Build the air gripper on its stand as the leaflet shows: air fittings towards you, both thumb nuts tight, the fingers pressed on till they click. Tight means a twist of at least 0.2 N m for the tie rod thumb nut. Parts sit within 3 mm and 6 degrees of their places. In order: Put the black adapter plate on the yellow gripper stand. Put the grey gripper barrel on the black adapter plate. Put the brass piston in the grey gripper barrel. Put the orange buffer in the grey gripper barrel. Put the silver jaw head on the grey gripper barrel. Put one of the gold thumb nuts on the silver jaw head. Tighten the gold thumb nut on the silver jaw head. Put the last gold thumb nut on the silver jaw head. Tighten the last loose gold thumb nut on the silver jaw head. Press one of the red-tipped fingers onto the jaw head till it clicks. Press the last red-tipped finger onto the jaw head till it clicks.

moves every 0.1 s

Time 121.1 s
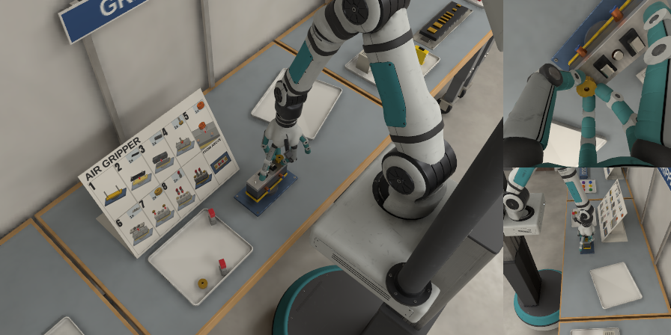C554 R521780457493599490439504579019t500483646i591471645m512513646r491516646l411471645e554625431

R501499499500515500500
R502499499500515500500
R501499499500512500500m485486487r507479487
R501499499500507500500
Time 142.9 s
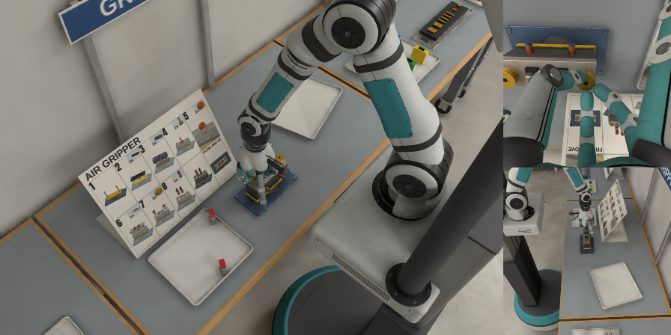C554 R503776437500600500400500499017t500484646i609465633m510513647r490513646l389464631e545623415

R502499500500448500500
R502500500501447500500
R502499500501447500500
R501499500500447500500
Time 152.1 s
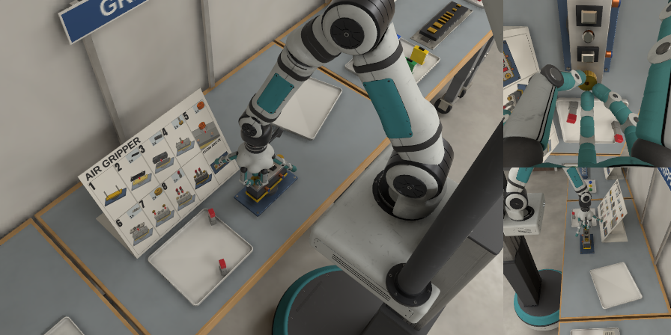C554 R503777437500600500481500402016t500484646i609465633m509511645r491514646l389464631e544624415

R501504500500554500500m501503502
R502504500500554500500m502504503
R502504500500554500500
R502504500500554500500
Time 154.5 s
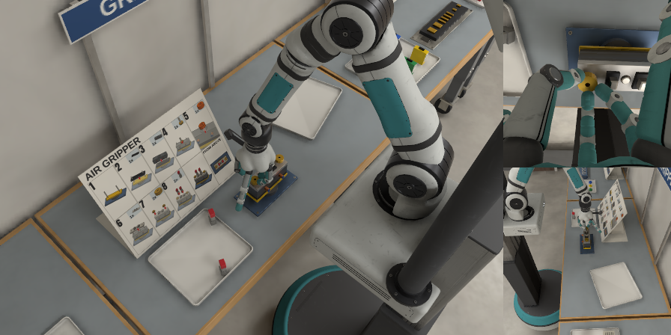C554 R503777437500600499599500483019t500481648i609465633m511514647r491513646l389464631e544624416

Rt500502499m496497498
Rr496497501
R500502500t500503499m496496498
hold
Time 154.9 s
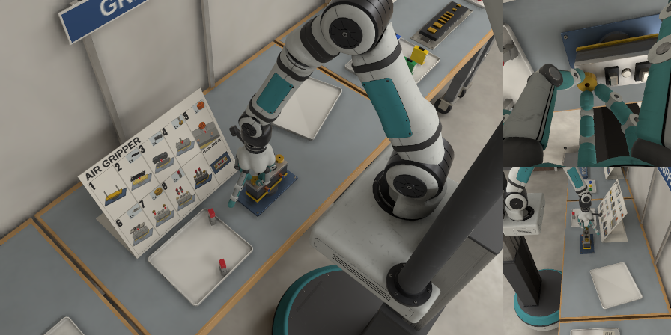C554 R503777437500600500596500472019t500481647i609465633m510515647r491513646l389464631e544624416

Rt500504498
R500500500r497498500
R500497500t500504498
R500497499500488501500t500504498m497495497
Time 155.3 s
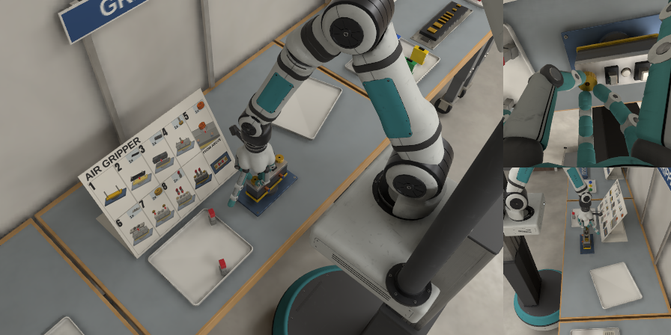C554 R503777437500600500596500474016t500485646i609465633m509513646r487511647l389464631e544624415

R500498500500467501500
R501499500500452500500t500499501r502501500
R500499501500447500500r503502500
R500499500500447500500
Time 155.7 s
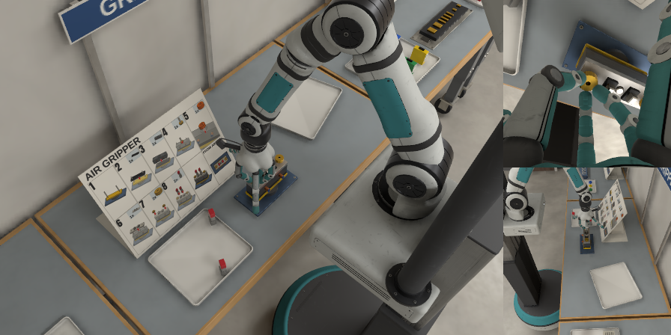C554 R503777437501600499591500542016t500484646i609465633m507514646r489512647l389464631e545624415

R500499500500447501500m500495498
R501499500500447501500
R501499500500447501500m501495498r501500499
R501499500500447500500m501495499
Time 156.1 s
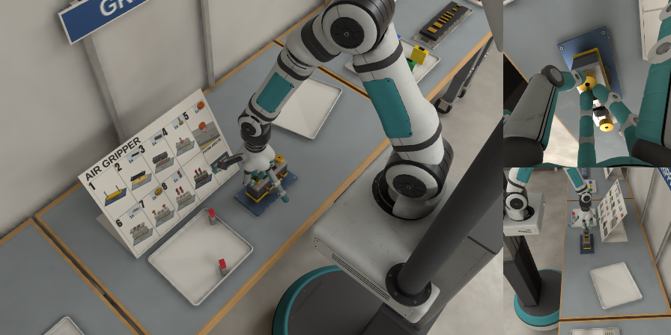C554 R503776437500600500535500594016t500484647i609465633m509512646r490513647l389464631e545624415

R501500500500448500500
R501500500500448500500
R502499500500447500500
R502499500500447500500m500499499
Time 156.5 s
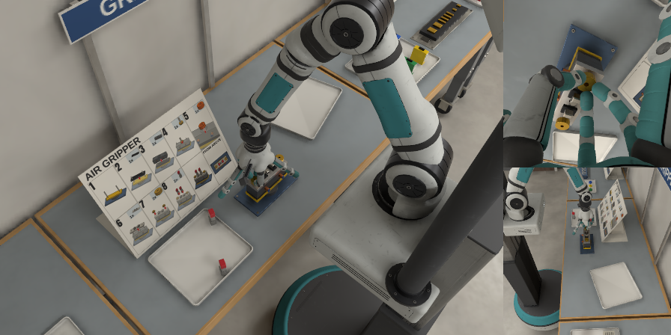C554 R503776437501600500459500591015t500484647i609465633m510510646r490513646l389464631e545624415

R501499500500447500500
R501499500500447500500m499500500
R501499500500447500500m500502500
R502500500500447500500m500503501
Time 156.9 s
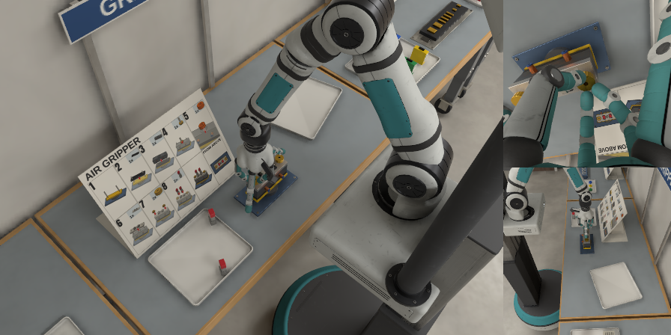C554 R503776437500600500406500535015t500484647i609465633m509511646r490513646l389464631e545624415

R502500500500447500500
R501499500500447500500
R501499500500447500500
R501499500500448500500
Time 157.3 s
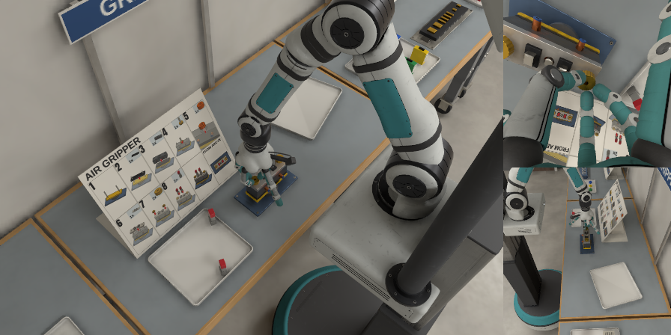C554 R503776437500600500405500468016t500484647i609465633m509513646r490513646l389464631e545624415

R502499500500448500500
R502499500500447500500t500499500
R501500500500447501500
R501500500500447501500
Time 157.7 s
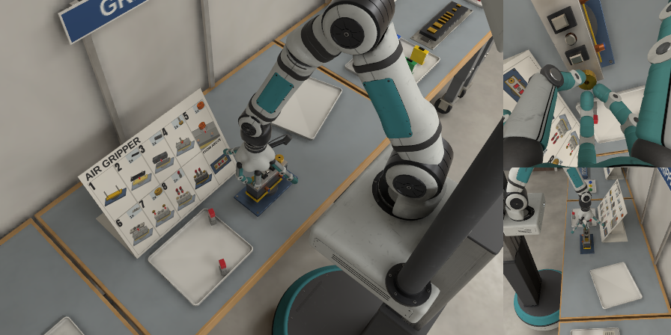C554 R503777437500600500464500407016t500483647i609465633m509513646r490513646l389464631e545623415

R502499500501447500500
R502499500501447500500
R502499500500447500500t500501500
R502499500500447500500
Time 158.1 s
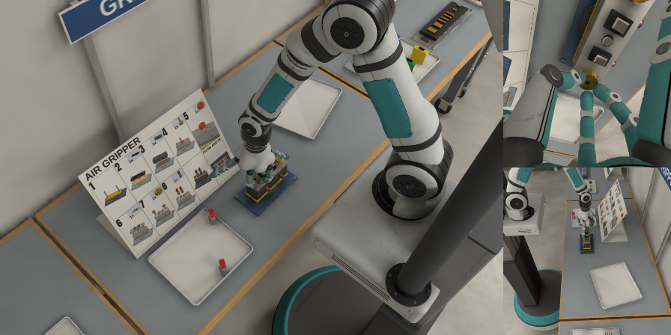C554 R503776437500600500532500405016t500483647i609465633m509513646r490513646l389464631e545623415

R502499500500448500500
R501501500500461500500
R501504501500482500500
R501505501500509500500
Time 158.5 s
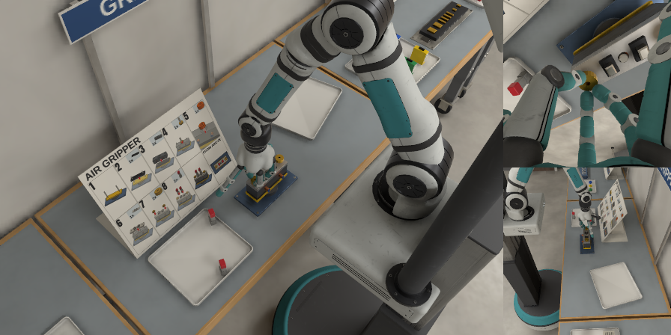C554 R503777437500600500576500435015t500484646i609465633m508513645r490513646l389464631e544624415

R501504501500535501500
R500504500500549501500t500499500m502501502
R501504500500554500500
R501504500500555500500r500500501
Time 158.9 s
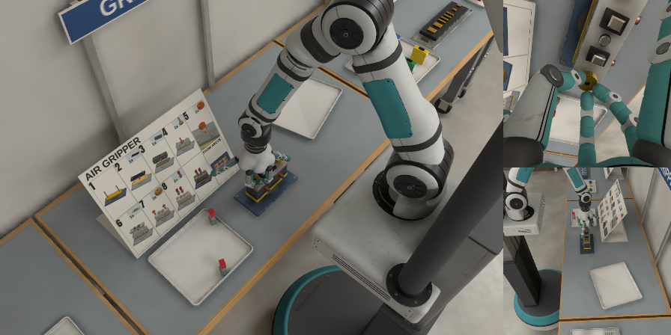C554 R503777437500600500516500401015t500483646i609465633m509512645r490513646l389464631e544624415

R501504501500554501500m502502503
R501504501500554501500m502503503
R502504500500554500500m502503504
R502504500500554500500m502504504
